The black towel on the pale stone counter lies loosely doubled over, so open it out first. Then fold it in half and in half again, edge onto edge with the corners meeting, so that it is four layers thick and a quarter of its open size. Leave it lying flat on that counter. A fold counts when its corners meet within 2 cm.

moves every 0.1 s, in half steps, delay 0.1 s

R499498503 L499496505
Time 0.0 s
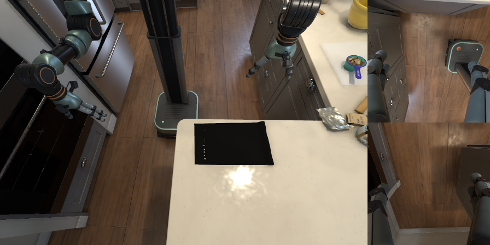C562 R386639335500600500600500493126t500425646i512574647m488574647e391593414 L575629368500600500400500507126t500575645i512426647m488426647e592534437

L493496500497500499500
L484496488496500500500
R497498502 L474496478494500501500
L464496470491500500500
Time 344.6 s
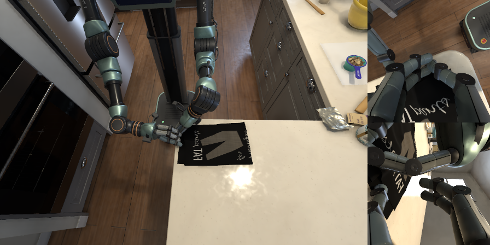C562 R484646311597510480511401502054t500422644i512493638m488493638e411601392 L482660327453588500546524585000t500506645i512498646m488498646e514623406

R500500507498504497500i500495496m500495496
R499504505499504498500i500495496m500495496
R499506505499504498500i500496497m500496497
R499506505499504498500i500497497m500497497
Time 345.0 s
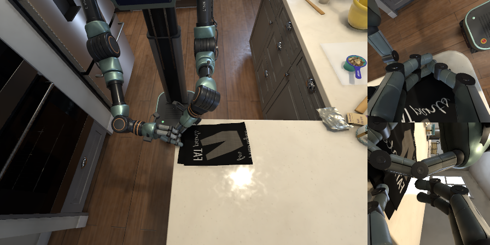C562 R484647311597508477509400503046t500424645i512487634m488487634e411603393 L482660328453588500546525585000t500506645i512498646m488498646e514623406

R498496504500500500500
R500494504500500500500i500498498m500498498
Ri500499498m500499498
Ri500499498m500499498
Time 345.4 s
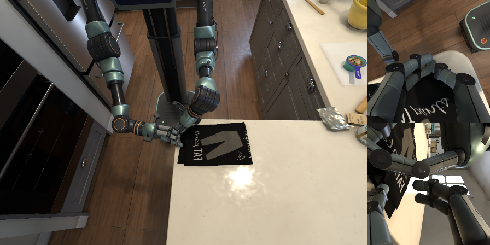C562 R484647311597508476509400503043t500425645i512485631m488485631e411604394 L482660327453588500546524585000t500506645i512498646m488498646e514623406

Ri500499498m500499498
R499496505i500499498m500499498
Ri500499498m500499498
R499496505501502497500i500499498m500499498 L499500503
Ri500499498m500499498 L499502503
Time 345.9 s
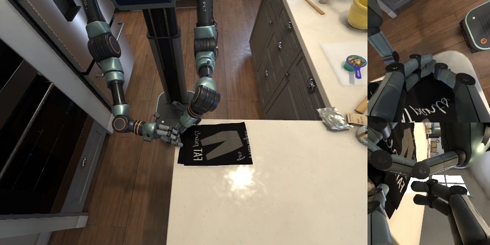C562 R484647311597508476509400503042t500424645i512484628m488484628e411604394 L482660327453588500546524585000t500506645i512498646m488498646e514623406

R499496505500502500500i500499498m500499498 L499504503
Ri500499498m500499498 L499506503
Ri500499498m500499498 L499506503
Ri500499498m500499498 L499504503
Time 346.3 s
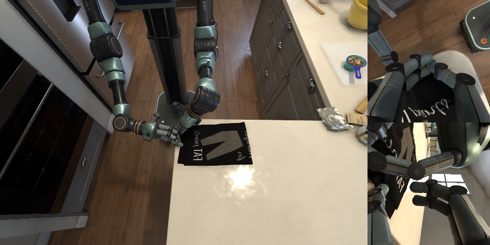C562 R484647312596507474508400503042t500424644i512483626m488483626e412606396 L482662328453588500546524585000t500506645i512498646m488498646e514623407

Ri500499498m500499498 L498504501
L498504501
Ri500499498m500499498 L498504501
L499504503i500505498m500505498
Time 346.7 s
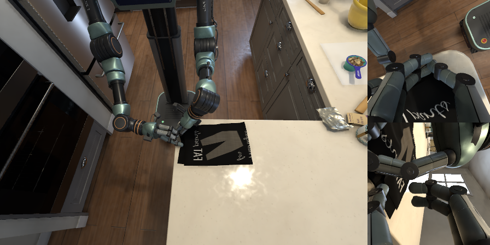C562 R484647311596507474508400503041t500424645i512482624m488482624e412606396 L482663328453588500546524585000t500506645i512498646m488498646e513623407

Ri500500498m500500498 L499498503
Ri500500498m500500498
hold
Ri500499498m500499498 Lm500505498
Ri500499498m500499498
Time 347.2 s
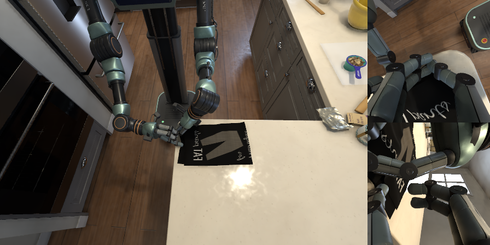C562 R484647312596507474508400503040t500424645i512481621m488481621e412606396 L482663328453588500546525585000t500506645i512498646m488499646e513623407

Ri500499498m500499498
Ri500499498m500499498
hold
Ri500500498m500500498
hold
Ri500500498m500500498
Ri500500498m500500498 L499500503
L500500504
Ri500500498m500500498 L500500509
Ri500500498m500500498 L500500512
L501500513
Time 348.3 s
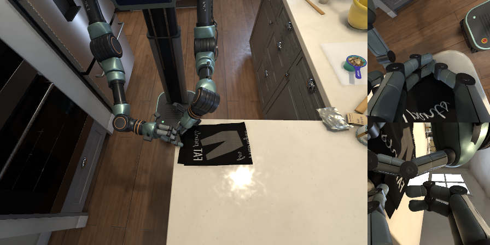C562 R484647312596507474508400503039t500424644i512480615m488480615e412606396 L482663328453588500546525585000t500506645i512498646m488498646e514623407

Ri500500498m500500498 L501500513
Ri500500498m500500498 L499500514
Ri500500498m500500498 L499500514
Ri500500498m500500498 L499500514
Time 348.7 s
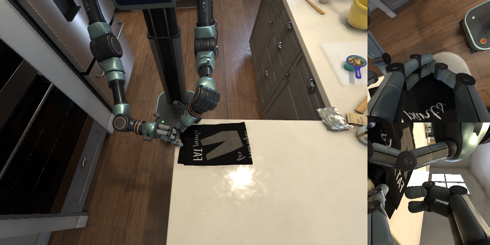C562 R484647312596507474508400503039t500424644i512480613m488480613e412606396 L482663330453588499546525585000t500506645i512498646m488498646e514624409

Ri500500498m500500498 L501500513
Ri500500498m500500498 L501500513
Ri500500498m500500498 L501500513
Ri500500498m500500498 L500500516
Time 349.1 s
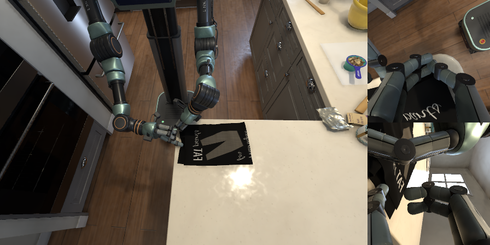C562 R484647312596507474508400503039t500424644i512479610m488479610e412606396 L482663333453588499546525585000t500506645i512498646m488498646e514625412

Ri500500498m500500498 L500500516
Ri500500498m500500498 L501500513
Ri500500498m500500498 L501500513
L500500512
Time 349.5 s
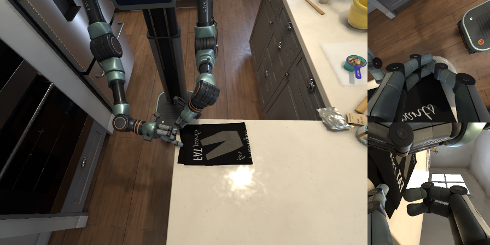C562 R484647312596507474508400503039t500424645i512479608m488479608e412606396 L482663335453588500546525585000t500506645i512498646m488498646e514626414

L499500510
L500500507
hold
hold
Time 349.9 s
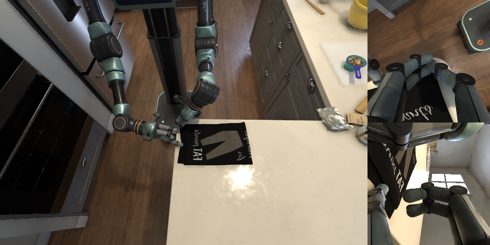C562 R484647312596507474508400503039t500424644i512479607m488479607e412606396 L482663337453588500546525585000t500506645i512498646m488498646e515627415

hold
hold
hold
hold
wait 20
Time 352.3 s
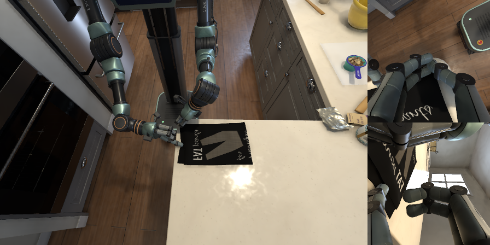C562 R484647312596507474508400503039t500424644i512479607m488479607e412606396 L482663337453588500546525585000t500506645i512498646m488498646e515627415

hold
hold
hold
hold
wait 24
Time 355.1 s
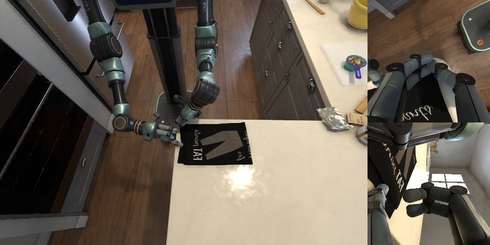C562 R484647312596507474508400503039t500424644i512479607m488479607e412606396 L482663337453588500546525585000t500506645i512498646m488498646e515627415

hold
hold
hold
hold
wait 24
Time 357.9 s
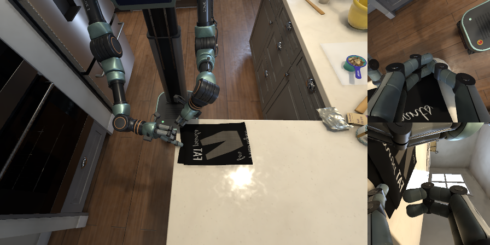C562 R484647312596507474508400503039t500424644i512479607m488479607e412606396 L482663337453588500546525585000t500506645i512498646m488498646e515627415

hold
hold
hold
hold
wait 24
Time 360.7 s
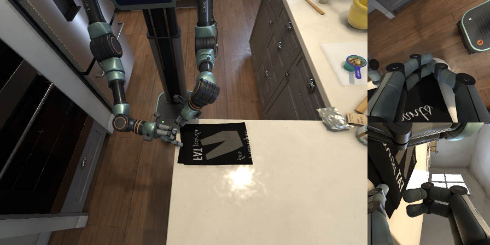C562 R484647312596507474508400503039t500424644i512479607m488479607e412606396 L482663337453588500546525585000t500506645i512498646m488498646e515627415

hold
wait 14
R496498505
R493500504
R492498502
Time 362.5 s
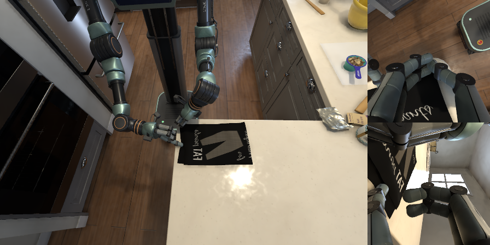C562 R484647312596507474508400503039t500424644i512479607m488479607e412606396 L482663337453588500546525585000t500506645i512498646m488498646e515627415

R492496502 L499500503
R491498505
R492498507
hold
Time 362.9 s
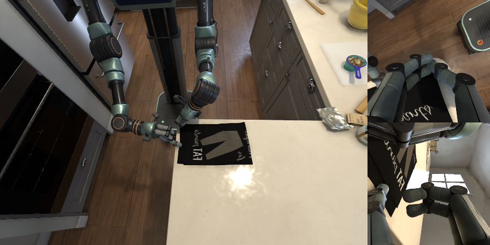C562 R482647312596507474508400503038t500424645i512479607m488479607e411607397 L482663337453588500546525585000t500506645i512498646m488498646e515627415

hold
hold
hold
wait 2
R499492505501496502500
